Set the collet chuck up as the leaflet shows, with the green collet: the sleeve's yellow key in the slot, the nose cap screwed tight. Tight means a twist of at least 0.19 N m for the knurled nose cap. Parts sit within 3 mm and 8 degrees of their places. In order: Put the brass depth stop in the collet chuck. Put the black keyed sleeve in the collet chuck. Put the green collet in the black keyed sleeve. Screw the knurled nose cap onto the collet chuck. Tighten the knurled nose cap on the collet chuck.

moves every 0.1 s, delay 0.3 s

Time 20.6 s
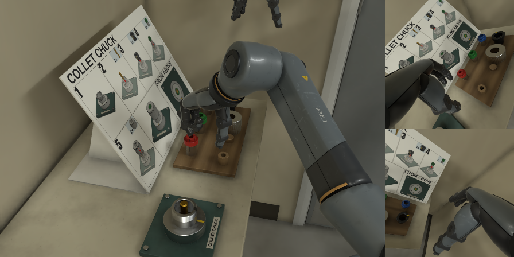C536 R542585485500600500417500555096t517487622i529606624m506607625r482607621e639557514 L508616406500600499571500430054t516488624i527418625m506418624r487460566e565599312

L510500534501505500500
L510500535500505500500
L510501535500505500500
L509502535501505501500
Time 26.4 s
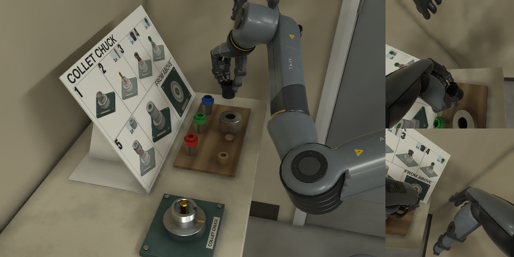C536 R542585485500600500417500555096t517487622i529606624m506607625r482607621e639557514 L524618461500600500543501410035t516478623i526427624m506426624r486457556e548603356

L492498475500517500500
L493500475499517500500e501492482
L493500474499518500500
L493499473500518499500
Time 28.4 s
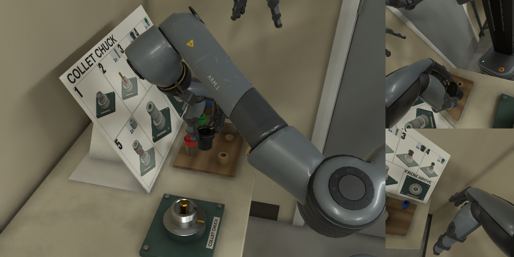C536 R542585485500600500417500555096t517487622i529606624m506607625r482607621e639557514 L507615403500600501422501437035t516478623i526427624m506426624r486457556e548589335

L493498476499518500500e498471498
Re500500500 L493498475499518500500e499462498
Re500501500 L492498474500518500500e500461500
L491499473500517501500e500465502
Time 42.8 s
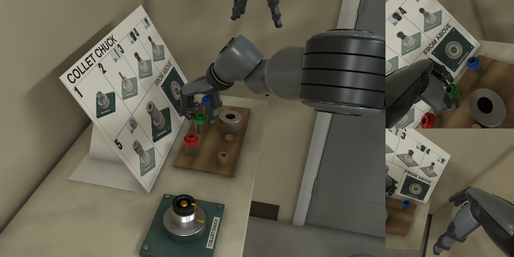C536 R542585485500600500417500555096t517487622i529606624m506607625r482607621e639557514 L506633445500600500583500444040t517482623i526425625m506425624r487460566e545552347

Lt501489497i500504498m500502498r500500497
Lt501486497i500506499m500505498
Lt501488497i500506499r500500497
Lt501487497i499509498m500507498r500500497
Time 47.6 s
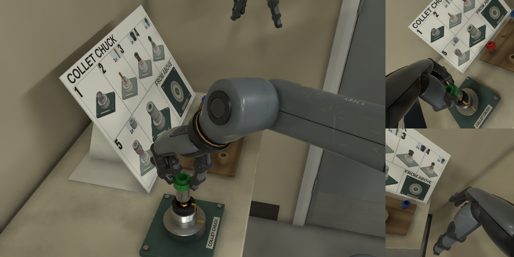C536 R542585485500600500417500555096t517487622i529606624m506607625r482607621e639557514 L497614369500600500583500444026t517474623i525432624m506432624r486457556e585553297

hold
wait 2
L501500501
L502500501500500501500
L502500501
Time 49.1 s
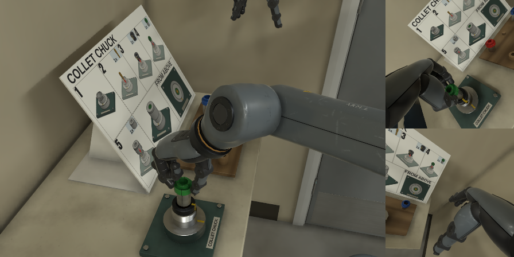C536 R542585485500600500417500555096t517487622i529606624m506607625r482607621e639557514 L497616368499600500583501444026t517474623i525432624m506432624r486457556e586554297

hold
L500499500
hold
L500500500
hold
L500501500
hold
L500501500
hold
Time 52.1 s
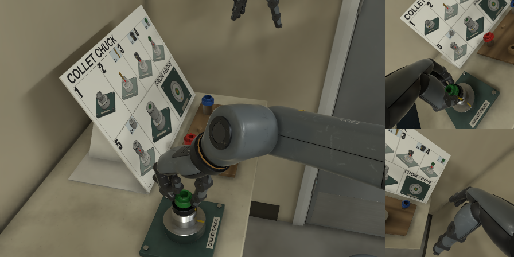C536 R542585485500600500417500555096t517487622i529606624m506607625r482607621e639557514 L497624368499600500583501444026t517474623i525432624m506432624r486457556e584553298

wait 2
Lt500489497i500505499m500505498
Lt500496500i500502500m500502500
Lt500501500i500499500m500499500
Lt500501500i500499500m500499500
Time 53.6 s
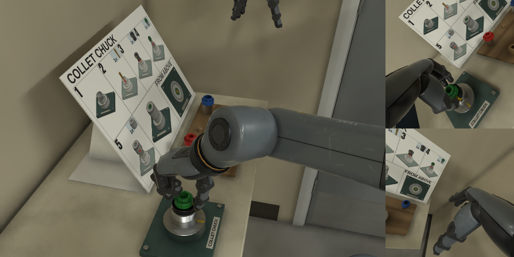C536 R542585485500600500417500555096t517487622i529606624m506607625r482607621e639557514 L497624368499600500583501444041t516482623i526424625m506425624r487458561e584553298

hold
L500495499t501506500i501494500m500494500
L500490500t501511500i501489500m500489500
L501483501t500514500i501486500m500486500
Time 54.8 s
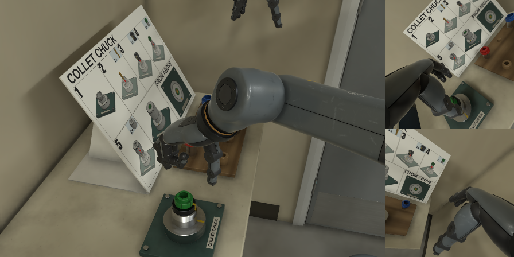C536 R542585485500600500417500555096t517487622i529606624m506607625r482607621e639557514 L500614378500600500583500444072t516497623i528409625m506409624r487459566e583552298

L511503533
L511503533
L511502532
L512502531
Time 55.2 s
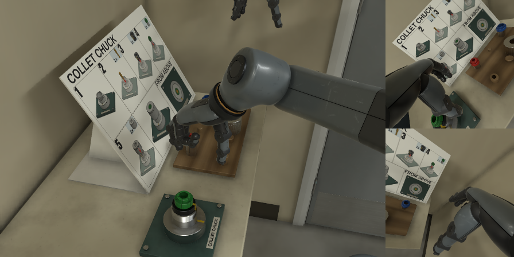C536 R542585485500600500417500555096t517487622i529606624m506607625r482607621e639557514 L505615392500600500583500444072t516498623i528409625m506409624r487459566e576551303

L512502531e483494517
L511502531
L510501532
L510502532
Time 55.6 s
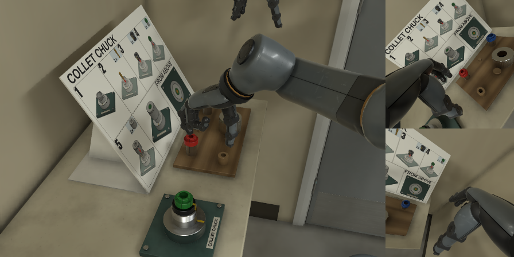C536 R542585485500600500417500555096t517487622i529606624m506607625r482607621e639557514 L510616406500600500583500444072t516498623i528409625m506409624r487459566e568549309

L510502532
L512501531
L512500530
L512501531
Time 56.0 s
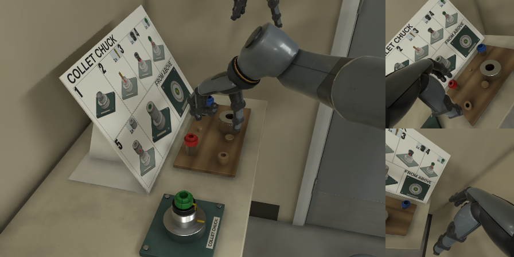C536 R542585485500600500417500555096t517487622i529606624m506607625r482607621e639557514 L515617420500600500583500444072t516498623i528409625m506409624r487459566e560547319

L512503531
L510507529e488497528
L509511526
L507515520
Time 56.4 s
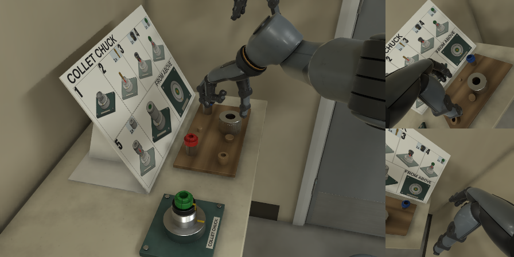C536 R542585485500600500417500555096t517487622i529606624m506607625r482607621e639557514 L520618434500600500583500444072t516498623i528409625m506409624r487459566e553546330

L506518514
L504516510
L504512506
L503506503
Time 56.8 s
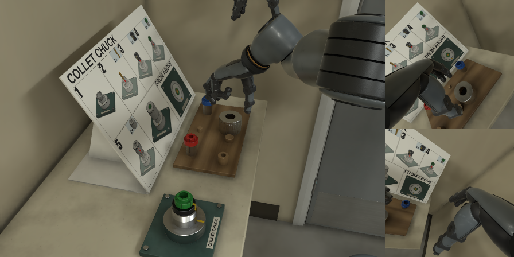C536 R542585485500600500417500555096t517487622i529606624m506607625r482607621e639557514 L524623444500600500583500444072t516498623i528409625m506409624r487459566e548546342

hold
hold
L500501500
L499503500
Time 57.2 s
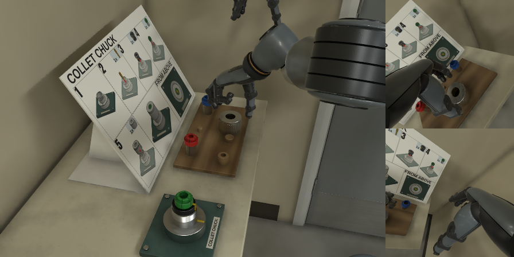C536 R542585485500600500417500555096t517487622i529606624m506607625r482607621e639557514 L525627446500600500583500444072t516498623i528409625m506409624r487459566e546549346

L499505501
L499507501
L499509501
L499510500
L500510499
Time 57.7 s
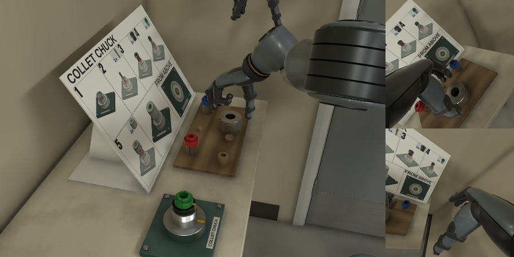C536 R542585485500600500417500555096t517487622i529606624m506607625r482607621e639557514 L525629447500600500583500444072t516498623i528409625m506409624r487459566e546549346

L501509499
L501508500
L501508500
L500506500e499501503
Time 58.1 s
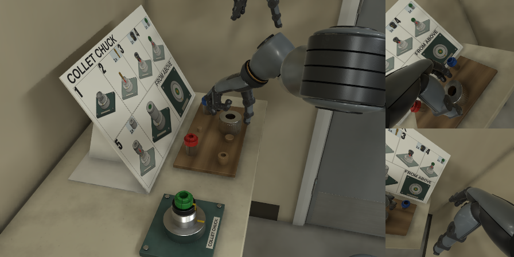C536 R542585485500600500417500555096t517487622i529606624m506607625r482607621e639557514 L525633447500600500583500444072t516498623i528409625m506409624r487459566e545551347

L500504500e500498502
hold
hold
hold
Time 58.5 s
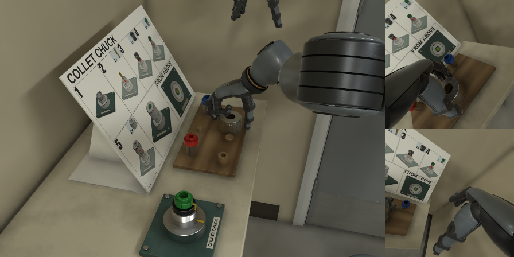C536 R542585485500600500417500555096t517487622i529606624m506607625r482607621e639557514 L525636447500600500583500444072t516498623i528409625m506409624r487459566e545553348

hold
Lt500496500i500503500m500503500
Lt500491500i499509500m500508500
Lt500487500i499513500m500512500
Lt500493500i499507500m500508500
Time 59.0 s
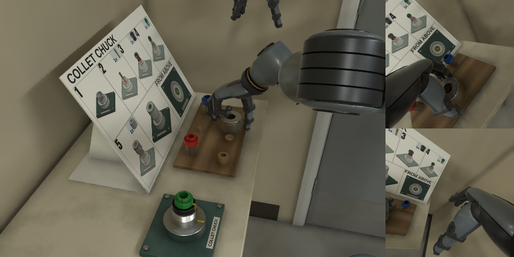C536 R542585485500600500417500555096t517487622i529606624m506607625r482607621e639557514 L525637447500600500583500444072t516497623i528409625m506409624r487459566e545553348

Lt501496500i500501500m500501500
Lt501490499i500503500m500502499r500500497
Lt501482498i500507500m500506499
Li499508499m500507498r500500497
Lt501481497i499512499m500511498r500500497
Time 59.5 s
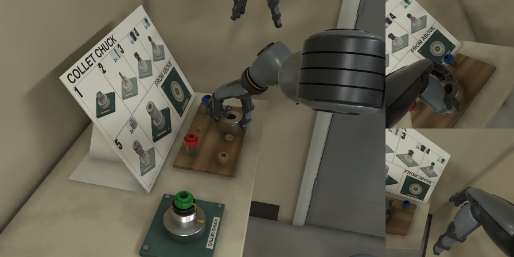C536 R542585485500600500417500555096t517487622i529606624m506607625r482607621e639557514 L525637447500600500583500444053t516488624i527418625m506418625r487459566e545553348

Lm500512498r500500497
Lt502481497r500500497
Lt502480497m500510498r500500497
hold
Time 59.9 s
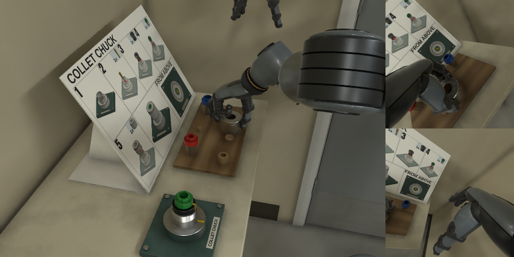C536 R542585485500600500417500555096t517487622i529606624m506607625r482607621e639557514 L525637447500600500583500444051t516486623i527419625m506418624r487459563e545553348

L500499500r500499498
L499495499
L499490499
L500483500r500499499
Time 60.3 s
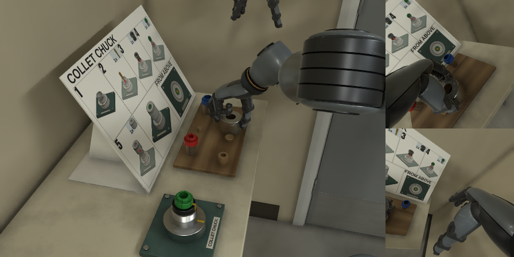C536 R542585485500600500417500555096t517487622i529606624m506607625r482607621e639557514 L525637447500600500583500444050t517486624i527420625m506419624r487459559e545553348

L501479500
L499476496500497500500
L496476492500494500500
L494479486500491500500
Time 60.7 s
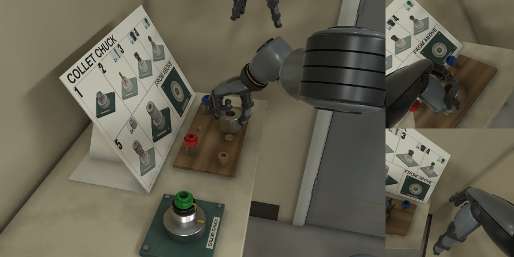C536 R542585485500600500417500555096t517487622i529606624m506607625r482607621e639557514 L525633446500600500583500444050t516486624i527420625m506419624r487458558e545551347

L494483481500488500500
L494485478500485500500
L494487477499484500500e506492489
L494488476499484500500e507492489
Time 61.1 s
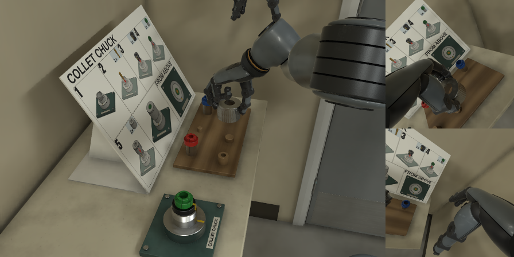C536 R542585485500600500417500555096t517487622i529606624m506607625r482607621e639557514 L523624443500600500587500451050t516486624i527420625m506419624r486458557e548547343

L494488475500484500500e507495488
L493488476500484500500e506497488
L492487477499484500500e505496491
L492490478499484500500e505497493
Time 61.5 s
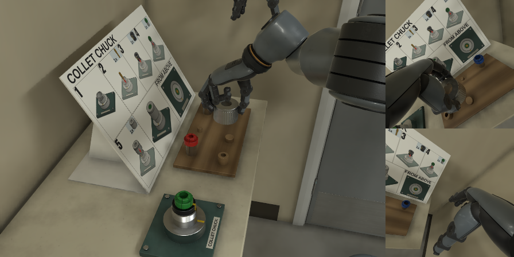C536 R542585485500600500417500555096t517487622i529606624m506607625r482607621e639557514 L520618433500600500596500473050t516486624i527420625m506419624r486458557e550545337

L492492479499483500500e504497494
L492496480499482500500
L492498481500482501500
L492499482500482500500
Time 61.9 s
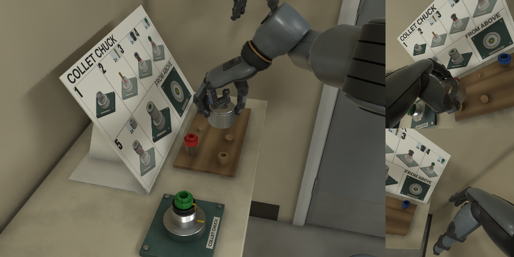C536 R542585485500600500417500555096t517487622i529606624m506607625r482607621e639557514 L516613422500600500600500497050t516486624i527420625m506419624r486458557e553543332

L493499482500481500500
L493499482499481500500
L493499481499482500500
L493498482500482500500
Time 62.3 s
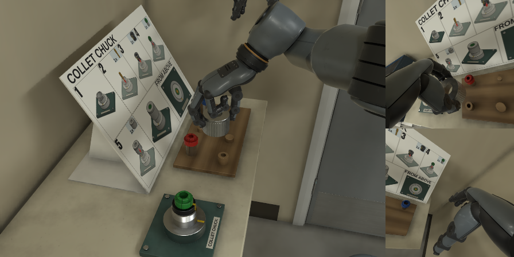C536 R542585485500600500417500555096t517487622i529606624m506607625r482607621e639557514 L513613414500600500597500525050t516486624i527420625m506419624r486458557e554543331

L493498482500481500500e500497503
L494498482499481500500
L494498482499482500500
L493500481499482500500
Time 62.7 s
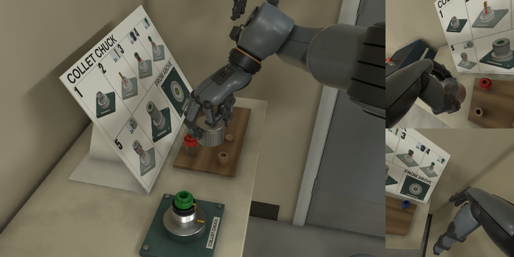C536 R542585485500600500417500555096t517487622i529606624m506607625r482607621e639557514 L509613405500600500586500551050t516486624i527420625m506419624r486458557e553544331

L493500481500481500500
L493499481500481500500
L493498481500482500500
L493498481499482500500
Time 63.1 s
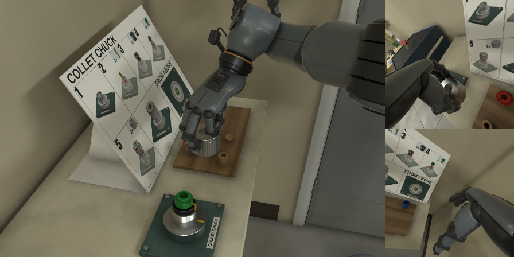C536 R542585485500600500417500555096t517487622i529606624m506607625r482607621e639557514 L506613397500600500568500574050t516486624i527420625m506419624r486458557e553543332

L493498481499481500500
L493499482500481500500e500498502
L493499482500482501500
L494498482499482501500
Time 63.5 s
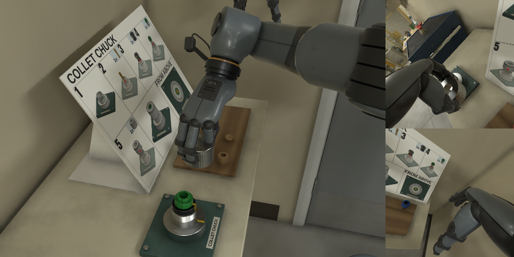C536 R542585485500600500417500555096t517487622i529606624m506607625r482607621e639557514 L503613389500600500544500590050t516486624i527420625m506419624r486458557e553544332

L494498481500482500500
L494498481500482500500
L494499481500482500500
L494500482499484500500
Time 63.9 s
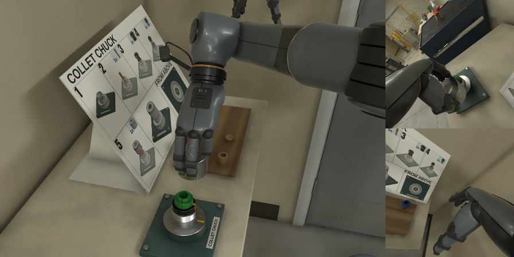C536 R542585485500600500417500555096t517487622i529606624m506607625r482607621e639557514 L500613381500600500517500599050t516486624i527420625m506419624r486458557e553544332

L494501483499488500500
L495502486500492500500
L497502490500494500500
L499500495
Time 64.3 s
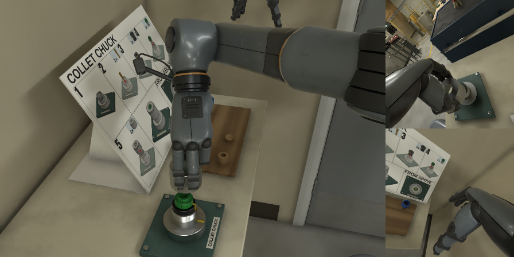C536 R542585485500600500417500555096t517487622i529606624m506607625r482607621e639557514 L497613372500600500490500600050t516486624i527420625m506419624r486458557e553545332

hold
hold
hold
L500499500
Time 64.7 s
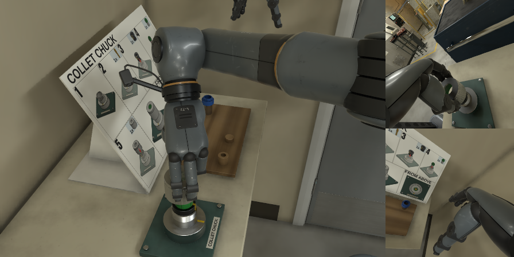C536 R542585485500600500417500555096t517487622i529606624m506607625r482607621e639557514 L495614368500600500481501598050t516486624i527420625m506419624r486458557e553546331

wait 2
L502500501t501480497m500510499r500499499
L502501501500500499500
L502502500
L502502500499500499500
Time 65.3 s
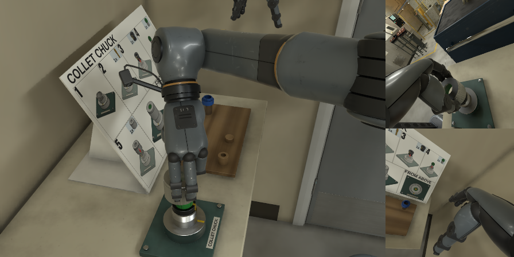C536 R542585485500600500417500555096t517487622i529606624m506607625r482607621e639557514 L495614368500600499481501598050t516486624i527420625m506419624r486458557e553546331

L503503501
L502503501499500499500
L501504500
L501504500
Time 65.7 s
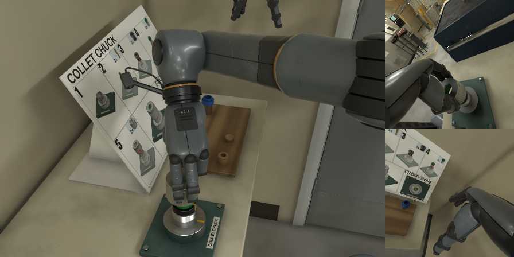C536 R542585485500600500417500555096t517487622i529606624m506607625r482607621e639557514 L496615368502600499481501598050t516486624i527420625m506419625r486457556e552546331

L501504500
L500503500
L500502500
L501501501
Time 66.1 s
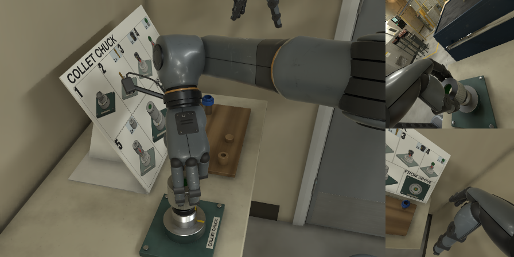C536 R542585485500600500417500555096t517487622i529606624m506607625r482607621e639557514 L496618368503600498481503598050t516486624i527420625m506419625r486457556e552547332

L501501501
L500500500
hold
hold
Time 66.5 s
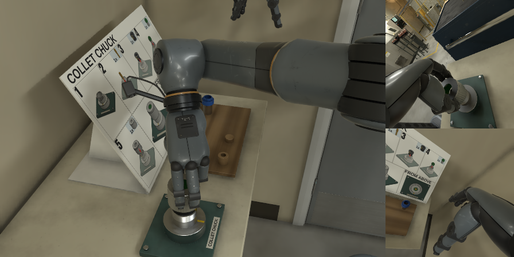C536 R542585485500600500417500555096t517487622i529606624m506607625r482607621e639557514 L496619368502600498481503598050t516486624i527420625m506419625r486457556e551547332

hold
hold
hold
L501498500
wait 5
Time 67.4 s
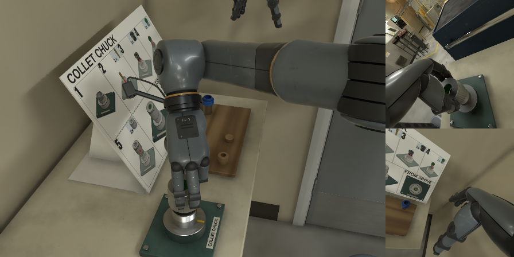C536 R542585485500600500417500555096t517487622i529606624m506607625r482607621e639557514 L496619368502600498481502598050t516486624i527420625m506419625r486457556e551547332

L501500499501500499500
L500501499t503480497m500510498
L500501500
L500501500
L500501500500500499500
L500501500
L501501500
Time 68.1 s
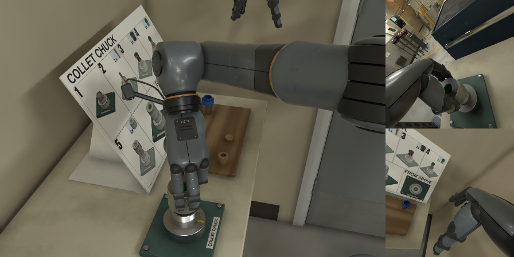C536 R542585485500600500417500555096t517487622i529606624m506607625r482607621e639557514 L496620368503600499481502598050t516486624i527420625m506419625r486457556e551548332

L501501500
L501501500e501496501
L501501500
L501501500
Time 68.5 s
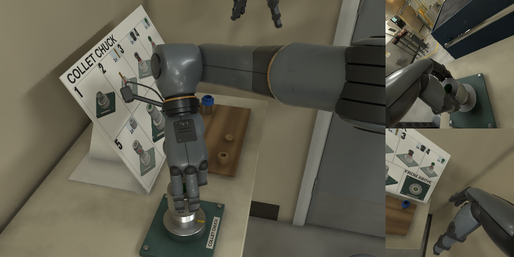C536 R542585485500600500417500555096t517487622i529606624m506607625r482607621e639557514 L496621368504600499481502598050t517486624i527420625m506419625r486457556e551548333

L501502500
hold
L500500500
hold
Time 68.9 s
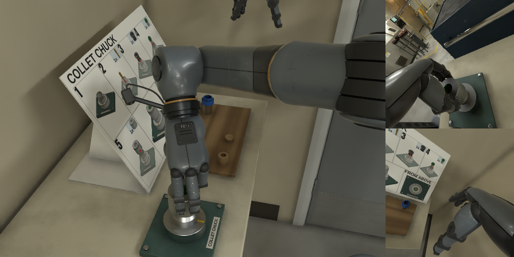C536 R542585485500600500417500555096t517487622i529606624m506607625r482607621e639557514 L496622368504600499481502598050t517486624i527420625m506419625r486457556e551547333

L501500500
hold
hold
hold
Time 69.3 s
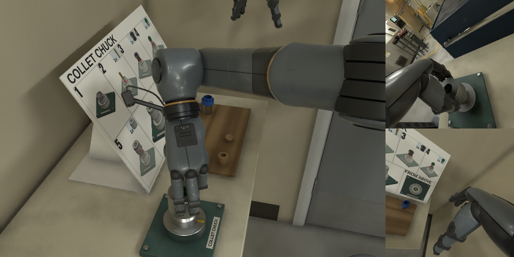C536 R542585485500600500417500555096t517487622i529606624m506607625r482607621e639557514 L496623368504600499481502598050t517486624i527420625m506419625r486457556e551548333

hold
L500499500
hold
L500500500
L500501500
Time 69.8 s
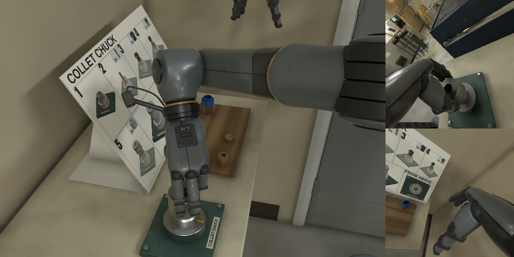C536 R542585485500600500417500555096t517487622i529606624m506607625r482607621e639557514 L496623368504600499481502598050t517486624i527420625m506419625r486457556e551548333

L500501501
L501501501
hold
L501500501
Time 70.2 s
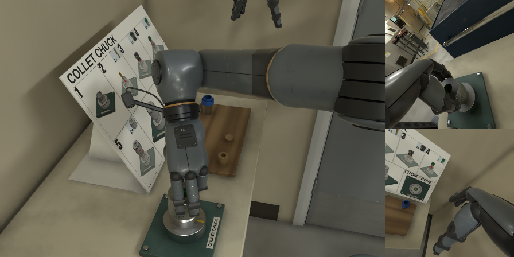C536 R542585485500600500417500555096t517487622i529606624m506607625r482607621e639557514 L496624368504600499481502598050t517486624i527420625m506419625r486457556e551548333

L501501501
Lt501480497m500511497
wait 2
L500500501500503500500
L500500501500507500500
L501500501500511500500
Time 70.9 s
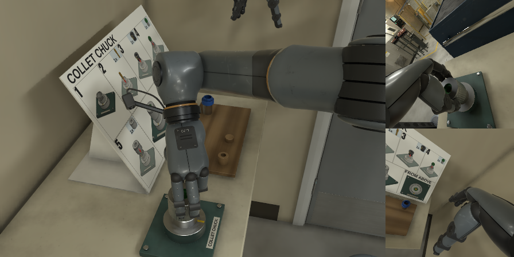C536 R542585485500600500417500555096t517487622i529606624m506607625r482607621e639557514 L496625368504600499481502598050t517486624i527419625m506419625r486457556e551548333

L500500501500514500500
L500500501500515500500
L500500501500515500500
L500500501500516500500
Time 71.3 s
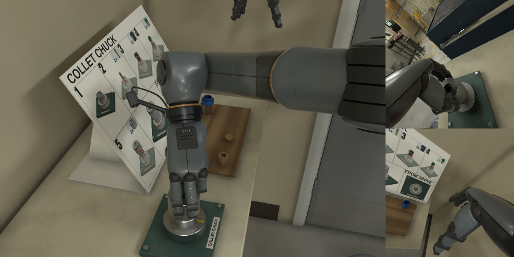C536 R542585485500600500417500555096t517487622i529606624m506607625r482607621e639557514 L496625368504600499490501600050t517486624i527419625m506419625r486457556e551548332

L500500501500516500500
L501500500500515500500
L501501500500515500500
L501501500500515500500
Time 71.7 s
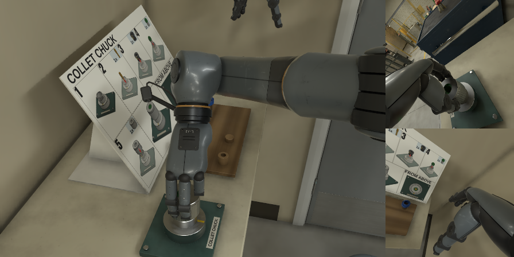C536 R542585485500600500417500555096t517487622i529606624m506607625r482607621e639557514 L496625368503600498514501599050t516486624i527420625m506419625r486457556e554548328

L501501501500515500500
L501501500500515500500
L501501500500515500500
L501501500500515500500
